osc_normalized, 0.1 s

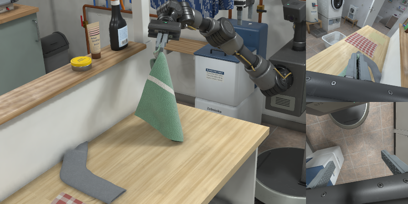R 313 51 207, 0 0 -100, 0 100 0, 110. L 242 903 345, -36 87 -33, 90 42 11, 5. Camera -604 2133 879, 52 -73 -44, -82 -57 -4

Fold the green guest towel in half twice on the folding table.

[0.000, 0.000, 0.000, 0.000, 0.000, 0.000, -1.00, 0.013, 0.015, 0.060, 0.045, 0.037, -0.085, 1.00]
